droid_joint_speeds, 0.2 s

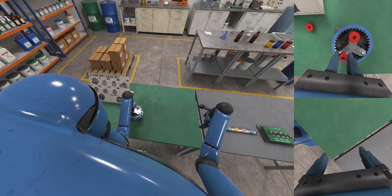R joints -4 21 94 3 -112 97, 561 -170 210, 6 6 -100, 100 -2 6, 94. L joints 29 -1 106 0 -105 162, 383 385 117, 0 0 -100, 19 -98 0, 27. Torso joints 811. Base. Camera 92 38 907, 50 31 -81, 53 -85 0

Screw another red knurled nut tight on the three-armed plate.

[0.00, 0.00, 0.00, 0.00, 0.00, 0.00, 0.00, 0.00, -0.01, -0.08, 0.00, 0.09, 0.00, 0.77, 0.000, 0.000, 0.000, 0.00]
